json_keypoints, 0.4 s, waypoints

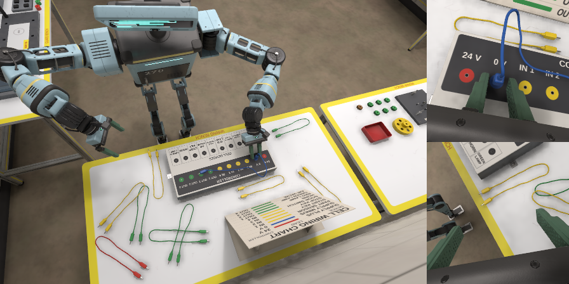R 474 -271 213, 15 45 -88, 95 -31 0, 110. L 646 314 70, 64 0 -77, 0 -100 0, 28. Base. Camera 988 -89 1056, -42 20 -88, 32 95 7
{"right": {"points": [456.1, -324.9, 319.3, 411.8, -251.0, 213.4, 535.3, -291.7, 213.2]}, "left": {"points": [569.1, 314.6, 162.2, 646.2, 290.6, 70.2, 646.4, 338.4, 70.4]}, "base": [0.0, 0.0, 0.000]}

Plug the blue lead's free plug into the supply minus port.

{"right": {"points": [455.5, -324.8, 320.0, 411.2, -251.0, 214.1, 534.7, -291.6, 214.0]}, "left": {"points": [565.9, 315.7, 167.2, 642.5, 290.5, 75.2, 643.4, 338.3, 75.2]}, "base": [-0.2, 0.0, 0.000]}
